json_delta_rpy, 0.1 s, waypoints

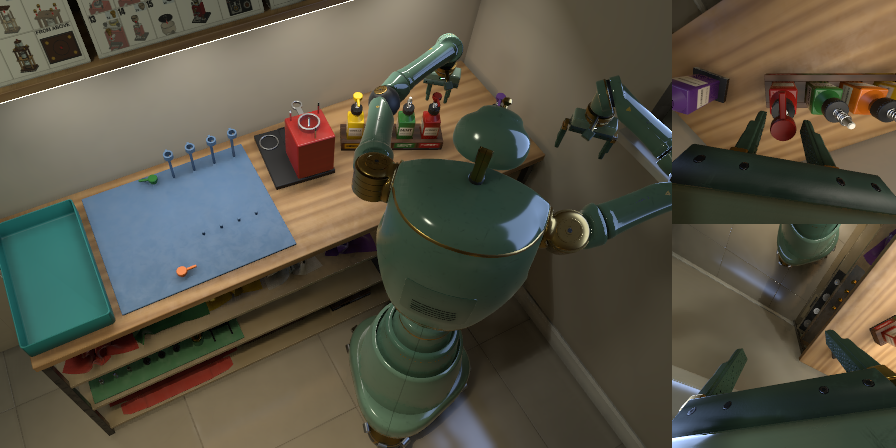R 397 -261 1186, 0 0 -100, 0 100 0, 110. L 623 172 1016, 0 0 -100, -14 99 0, 48. Base. Camera -888 70 2451, 53 15 -83, 32 -95 4

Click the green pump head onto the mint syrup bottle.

{"right": {"position": {"x": -0.1, "y": 0.3, "z": -0.5}, "rotation": {"roll": 0.1, "pitch": 0.1, "yaw": 0.0}}, "left": {"position": {"x": 0.0, "y": 0.0, "z": 14.7}, "rotation": {"roll": -0.3, "pitch": 0.0, "yaw": 0.0}}, "base": {"forward": 0.3, "left": -0.3, "turn_left": 0.0}}
